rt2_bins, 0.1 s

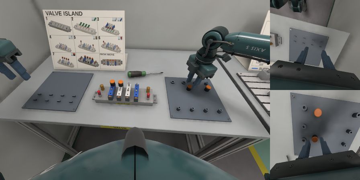R 491 -265 45, -1 0 -100, -96 -27 0, 33. L 415 409 155, 1 0 -100, 7 100 0, 45. Base. Head 0 48. Camera 108 0 422, 67 0 -74, 0 -100 0

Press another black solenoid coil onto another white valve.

0 128 128 123 128 128 128 179 128 128 128 128 128 128 150 128 128 128 128 128
